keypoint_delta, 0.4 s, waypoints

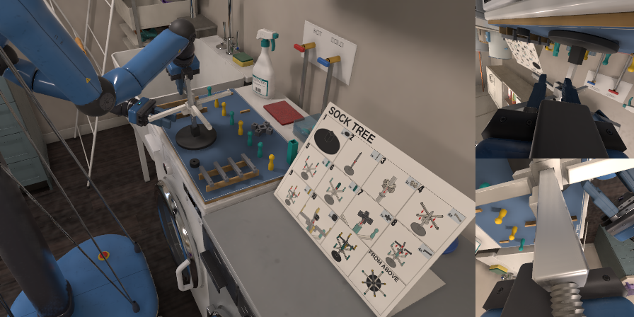R -182 559 1089, -11 94 32, -88 5 -46, 12. L -218 622 990, 94 18 -29, 30 0 95, 30. Base. Camera 1570, 0 62 79, 100 0 0

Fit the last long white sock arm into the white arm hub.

R506499485477490517498489528 L499500500500499499500499499 B500500500
